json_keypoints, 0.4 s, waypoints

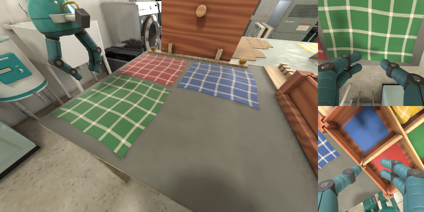R 428 -262 178, 0 0 -100, -56 -83 0, 35, tips 0 -26 145, 12 25 146, -12 25 146. L 351 342 80, 0 0 -100, -100 1 0, 34, tips 0 26 146, 12 -25 147, -12 -25 146. Base. Head 25 45. Camera 181 34 221, 64 30 -71, 42 -91 0
{"right": {"points": [427.6, -261.7, 298.3, 442.9, -239.7, 178.2, 412.1, -284.8, 178.4], "thumb": [0.0, -26.5, 145.2], "index": [11.5, 25.2, 146.4], "middle": [-11.5, 25.2, 146.3]}, "left": {"points": [350.8, 342.5, 200.0, 323.8, 342.8, 80.0, 377.8, 342.0, 80.0], "thumb": [0.0, 26.3, 145.5], "index": [11.5, -25.1, 146.5], "middle": [-11.5, -24.5, 146.4]}, "base": [0.0, 0.0, 0.000], "head": [0.435, 0.786]}

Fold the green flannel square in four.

{"right": {"points": [401.1, -171.0, 288.8, 405.2, -144.6, 168.7, 396.9, -198.3, 169.0], "thumb": [0.0, -26.6, 145.1], "index": [11.5, 25.3, 146.4], "middle": [-11.5, 25.5, 146.3]}, "left": {"points": [350.6, 342.5, 188.5, 323.4, 343.0, 68.5, 377.8, 341.8, 68.5], "thumb": [0.0, 26.6, 145.0], "index": [11.5, -25.4, 146.6], "middle": [-11.5, -24.9, 146.5]}, "base": [0.0, 0.1, 0.000], "head": [0.433, 0.786]}
